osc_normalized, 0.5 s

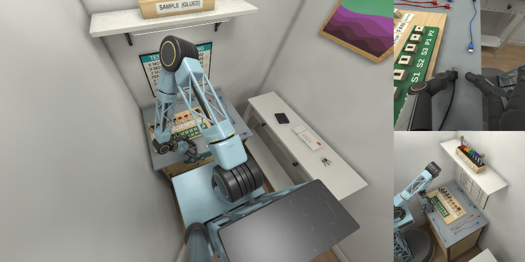R 405 44 31, 5 -72 -70, -100 -7 0, 26, tips 0 -26 176, 30 124 157, 0 24 178, -30 123 158. Base. Camera 5 178 900, 50 -20 -84, -37 -93 0

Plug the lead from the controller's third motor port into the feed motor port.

[-0.025, -0.006, -0.004, 0.000, 0.000, 0.000, 0.65, 0.000, -0.001, -0.007, 0.000, 0.000, 0.000, 0.000, 0.000, 0.000, 0.000, 0.000, 0.000, 0.000, 0.000, 0.000]
